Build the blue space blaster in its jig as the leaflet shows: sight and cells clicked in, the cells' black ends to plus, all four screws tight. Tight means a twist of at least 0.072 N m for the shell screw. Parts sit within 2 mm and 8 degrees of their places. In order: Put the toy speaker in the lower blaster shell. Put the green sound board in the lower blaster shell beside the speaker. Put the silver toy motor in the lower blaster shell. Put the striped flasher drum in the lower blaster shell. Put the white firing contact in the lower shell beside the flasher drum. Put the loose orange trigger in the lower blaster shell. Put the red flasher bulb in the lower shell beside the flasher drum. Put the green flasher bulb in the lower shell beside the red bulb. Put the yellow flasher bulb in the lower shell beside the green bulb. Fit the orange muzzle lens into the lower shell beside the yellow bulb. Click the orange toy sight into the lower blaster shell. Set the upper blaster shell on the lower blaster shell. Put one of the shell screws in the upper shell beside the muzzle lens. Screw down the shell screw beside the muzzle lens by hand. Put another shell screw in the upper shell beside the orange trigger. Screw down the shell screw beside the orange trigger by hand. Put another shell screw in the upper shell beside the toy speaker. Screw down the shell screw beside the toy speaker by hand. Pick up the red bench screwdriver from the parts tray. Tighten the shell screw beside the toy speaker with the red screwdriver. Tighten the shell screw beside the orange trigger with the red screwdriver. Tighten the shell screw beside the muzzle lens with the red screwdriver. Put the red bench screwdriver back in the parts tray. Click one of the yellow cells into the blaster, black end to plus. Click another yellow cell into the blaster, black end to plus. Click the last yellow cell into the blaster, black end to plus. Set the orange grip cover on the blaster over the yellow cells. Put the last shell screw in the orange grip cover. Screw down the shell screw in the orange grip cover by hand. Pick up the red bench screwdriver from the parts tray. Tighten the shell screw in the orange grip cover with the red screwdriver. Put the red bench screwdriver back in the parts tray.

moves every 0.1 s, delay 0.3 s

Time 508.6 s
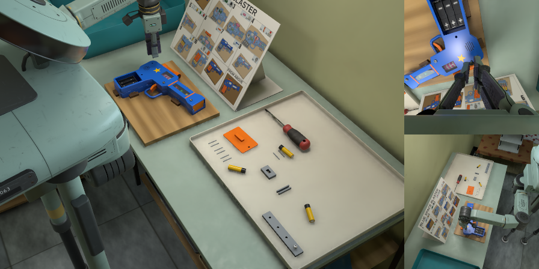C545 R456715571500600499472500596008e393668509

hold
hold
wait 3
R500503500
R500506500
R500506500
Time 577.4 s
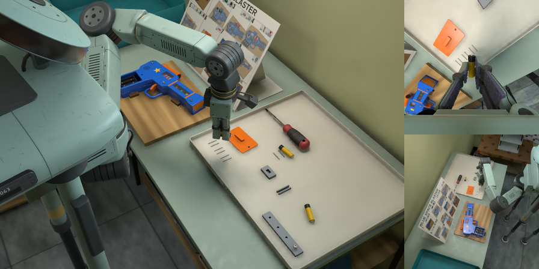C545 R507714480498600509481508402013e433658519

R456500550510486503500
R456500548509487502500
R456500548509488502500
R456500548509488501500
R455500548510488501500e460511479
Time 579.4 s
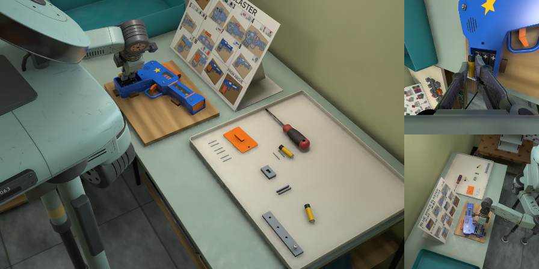C545 R435723554474585546542553427013e369672488

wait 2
R500503499
R500507498
R500509498
R501508498
R501506499
R501504500500500500514
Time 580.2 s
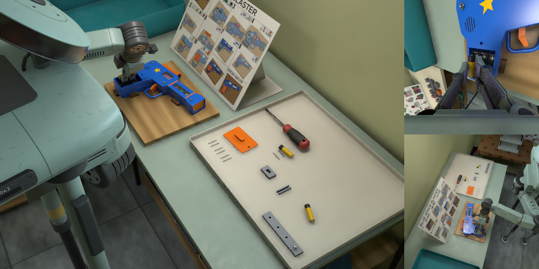C545 R435724554474585546542553427013e369673488

R500503500500500500504
hold
hold
hold
hold
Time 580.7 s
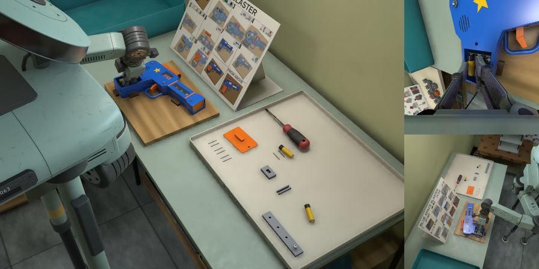C545 R436727553474585546542553427018e369674489

R500498500496500498500
R500496499491500496500
R500494499482500491500
R500494500474500486500
R500496501471500484500
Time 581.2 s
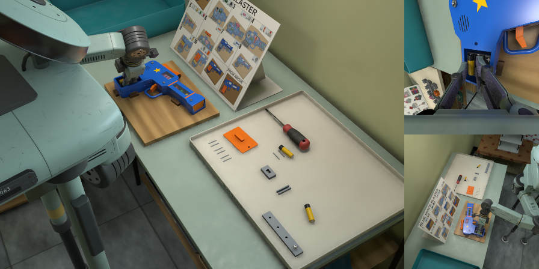C545 R436727553474585546542553426017e369675489

R501499500474500485500e506505509
R500502500484500491500
R500504500e501499501
R499505500e500498499
R499505499
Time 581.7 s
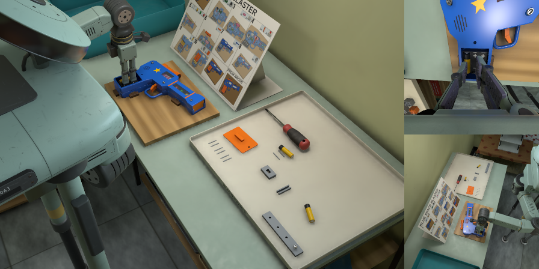C545 R436725553497600505550506413018e370679492

hold
R498505499
hold
R500504500
R501504500
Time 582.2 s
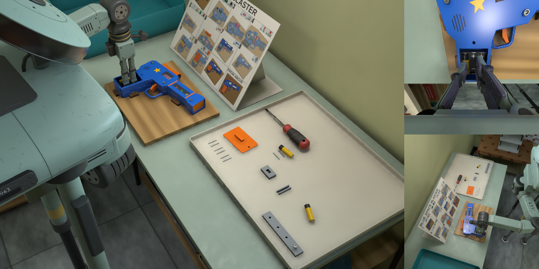C545 R436726553500600501550501413018e370678492

R502504501
R502502501
R501500500
R500498500
R499496499
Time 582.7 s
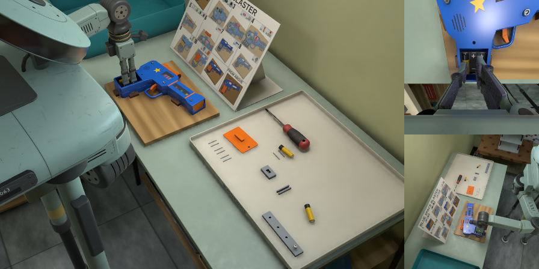C545 R436726553500600501550501413017e370678492

R499497500
R500501500
R500505500
R500506500
R500505500
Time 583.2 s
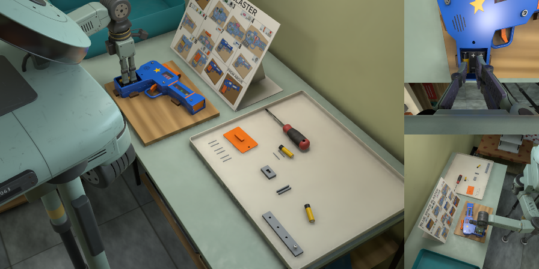C545 R436725553500600500550500413018e370677492

R500504500
hold
hold
hold
R500499500
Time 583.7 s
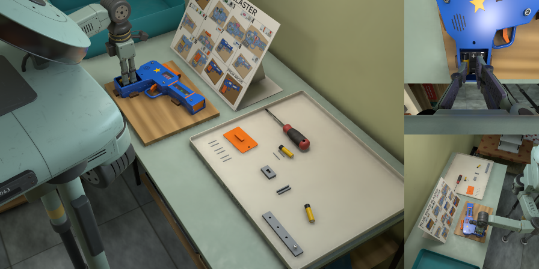C545 R436726553500600501550501413017e370678492

R500493500
R500483500
R501477500
R500480500
R500486500
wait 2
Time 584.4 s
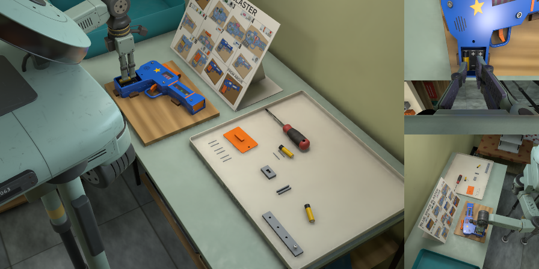C545 R436720553500600500550500413018e371675492

hold
R507500493500498500508
R515499484500496500500
R528499472500492500500
R538499461500490500500
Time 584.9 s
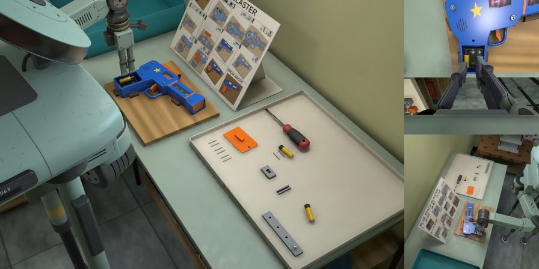C545 R436717553500600500550500413018e371673492

R544500455500488500500
R546500453499488499500
R547499452499488499500
R547499453499488500500
R547500453499487500500e529492523
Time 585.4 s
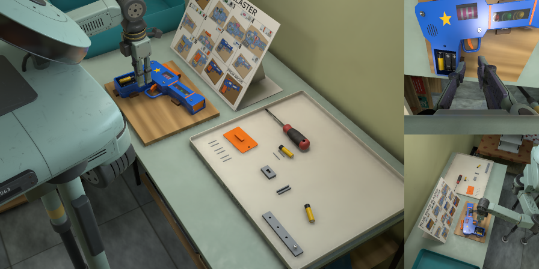C545 R451716537499600501562501421026e374669493

R547500452499487499500e533496526
R547500452499488499500e539500529
R547499452500488499500e546499529
R546499453500488499500e553504530
R547499453499487499500e560503528
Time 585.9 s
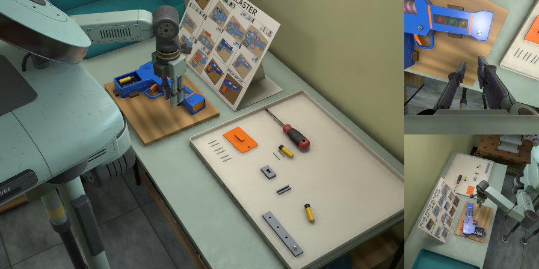C545 R476716513499600500578501437026e387661502

R547500452499487500500e566500523
R547500452499488500500e571501518
R547499452499488499500e574503512
R547499453500487499500e574503506
R548499452500487499500e577507500
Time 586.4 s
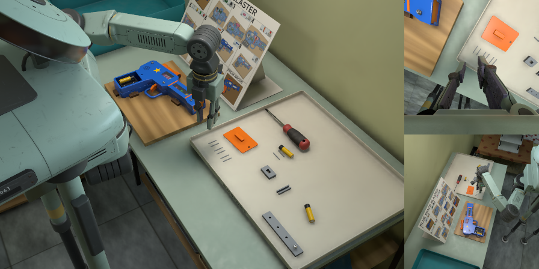C545 R501716489499600500590501457026e416661517

R547500453499488499500e572504492
R547500453499488499500e570501484
R546499453500488499500e568504479
R546500453500488499500e564502473
R547502453500487499500e558496467
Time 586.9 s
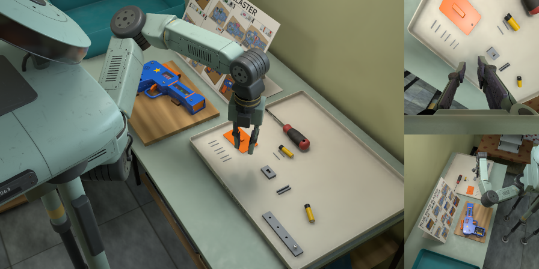C545 R526716464499600500597501478026e456662519

R545506456500488499500e550495465
R543511458500489499500e545499465
R535518466499491499500e536505471
R527522474499493499500e528509478
R517523485500495499500e517510488
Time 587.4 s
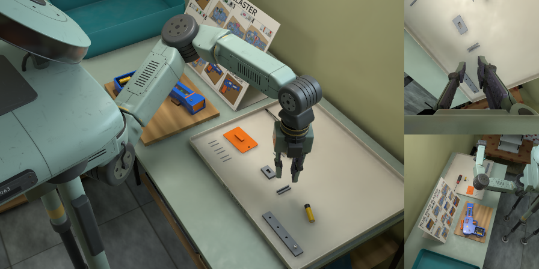C545 R548716442499600500600501498026e489661505

R508518494500498498500
R503511499
R501504500
hold
hold
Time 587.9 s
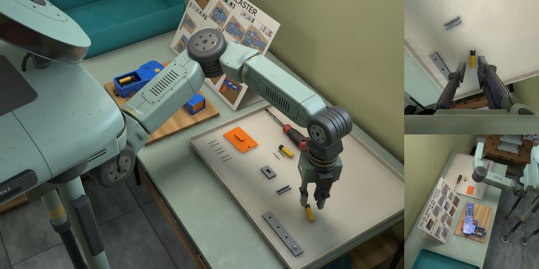C545 R563726428499600500599501511026e502665495

hold
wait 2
R500506501
R501512501500501500500
R501515500
R500516500
